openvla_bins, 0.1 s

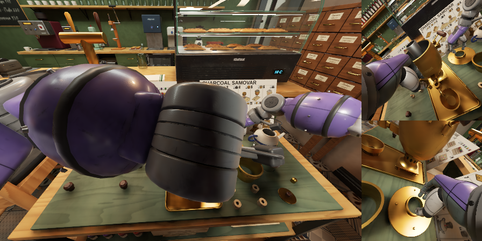R 233 89 562, 0 80 60, -94 -20 27, 31, tips 15 23 124, 23 69 126, 6 70 125, -10 40 66. L 20 80 309, -1 72 70, 5 70 -71, 0, tips 15 -38 124, 17 -54 126, 7 -44 63, -10 -42 56. Base. Head -8 37. Camera 480, 0 -80 -60

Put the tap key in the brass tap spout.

128 128 128 128 128 128 82 128 128 128 128 128 128 128 128 128 128 128 128 129 130 136 128 128 128 1 128 128 128 128 128 128 128 128 128 128 128 128 128 128 128 128 128
